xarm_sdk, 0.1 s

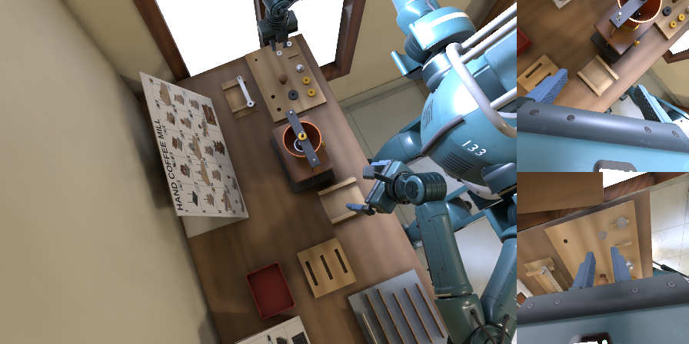R 319 -537 87, -1 -3 -100, -100 5 1, 27. L 317 17 238, 28 -41 -87, -82 -58 0, 110. Base. Camera 576 215 1241, -3 -31 -95, -93 37 -9
right.set_servo_cartesian([318.8, -536.8, 87.4, 179.7, -1.7, -93.0])
right.set_gripper_position(206)
left.set_servo_cartesian([317.2, 17.3, 237.8, 179.8, -29.8, -54.7])
left.set_gripper_position(850)
base.move(0.0, 0.0, 0.0)

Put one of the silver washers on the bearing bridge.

right.set_servo_cartesian([316.1, -546.7, 66.6, 179.9, -1.8, -93.1])
left.set_servo_cartesian([317.2, 17.3, 237.6, 179.8, -29.8, -54.7])
base.move(0.0, -0.2, 0.0)
